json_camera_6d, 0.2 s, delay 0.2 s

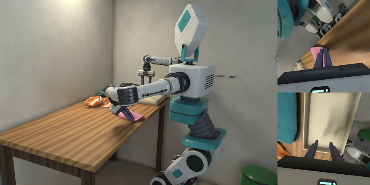R 60 -23 1775, -4 97 23, 93 12 -35, 49. L -44 166 1323, 48 67 56, -62 72 -32, 6. Base. Camera 1290, 4 -97 -23
{"right": {"position": [0.060, -0.023, 1.775], "rotation": [0.368, -0.200, 0.908, 0.929, 0.118, -0.350], "gripper": 0.049}, "left": {"position": [-0.044, 0.166, 1.323], "rotation": [0.615, 0.199, -0.763, -0.622, 0.716, -0.315], "gripper": 0.006}, "base": [0.000, 0.000, 0.000]}

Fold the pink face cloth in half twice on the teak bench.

{"right": {"position": [0.060, -0.023, 1.775], "rotation": [0.368, -0.200, 0.908, 0.929, 0.118, -0.350], "gripper": 0.049}, "left": {"position": [-0.039, 0.160, 1.325], "rotation": [0.614, 0.199, -0.764, -0.623, 0.716, -0.315], "gripper": 0.026}, "base": [0.000, 0.000, 0.000]}
